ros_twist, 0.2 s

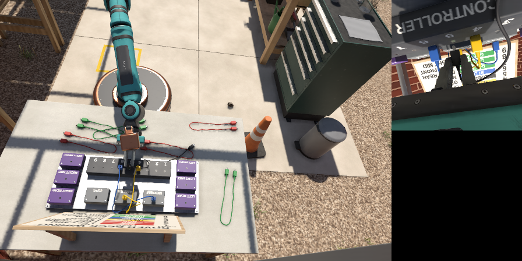R 778 251 929, 87 13 -48, -15 99 0, 16. Camera 1151 457 1889, -53 4 -85, -15 98 14

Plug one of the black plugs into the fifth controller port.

twist: {linear: {x: 0.001, y: 0.000, z: -0.022}, angular: {x: 0.00, y: 0.00, z: 0.00}}
gripper: {position: 0.000}
